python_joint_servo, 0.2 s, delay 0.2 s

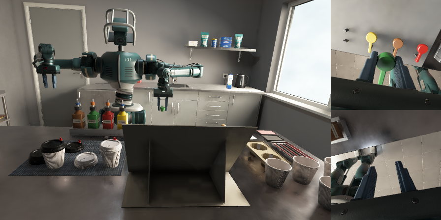R joints 115 95 -94 131 -77 108 38, 278 -379 262, 0 0 -100, 1 -100 0, 36. L joints 89 73 -91 127 88 -89 54, 354 289 163, 0 1 -100, 0 -100 -1, 31. Torso joints 506. Base. Camera 1456 225 467, -96 7 -27, 6 100 5
right.servo_j([2.010, 1.662, -1.634, 2.292, -1.346, 1.878, 0.658])
right.gripper.move(0.036)
left.servo_j([1.549, 1.269, -1.582, 2.211, 1.542, -1.553, 0.943])
left.gripper.move(0.031)
torso.move(0.506)
base.move(0.000, 0.000, 0.000)

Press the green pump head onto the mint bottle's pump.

right.servo_j([2.017, 1.658, -1.627, 2.287, -1.336, 1.889, 0.660])
left.servo_j([1.700, 0.991, -1.532, 2.207, 1.714, -1.648, 1.223])
left.gripper.move(0.000)
torso.move(0.502)
